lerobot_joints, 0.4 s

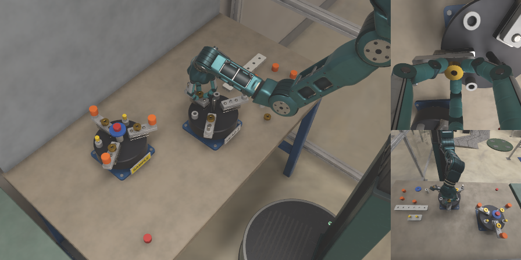R joints 1 24 81 -29 -76 -134, 562 -56 138, 0 0 -100, -68 73 0, 23, tips 0 -22 152, 15 9 152, -17 10 152. Torso joints 820. Camera 120 824 1221, 28 -53 -80, -88 -47 1
{"j1.pos": 0.6, "j2.pos": 24.0, "j3.pos": 80.5, "j4.pos": -28.6, "j5.pos": -76.1, "j6.pos": -133.6, "grip.pos": 15, "thumb_x.pos": 0.0, "thumb_y.pos": -21.6, "thumb_z.pos": 152.3, "index_x.pos": 14.8, "index_y.pos": 8.6, "index_z.pos": 152.0, "middle_x.pos": -17.4, "middle_y.pos": 10.1, "middle_z.pos": 152.5, "t1.pos": 819.8}

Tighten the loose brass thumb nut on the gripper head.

{"j1.pos": -1.6, "j2.pos": 31.6, "j3.pos": 67.7, "j4.pos": -39.7, "j5.pos": -93.2, "j6.pos": -100.5, "grip.pos": 5, "thumb_x.pos": 0.0, "thumb_y.pos": -10.6, "thumb_z.pos": 148.3, "index_x.pos": 3.6, "index_y.pos": 2.2, "index_z.pos": 146.2, "middle_x.pos": -3.6, "middle_y.pos": 1.7, "middle_z.pos": 146.1, "t1.pos": 819.8}
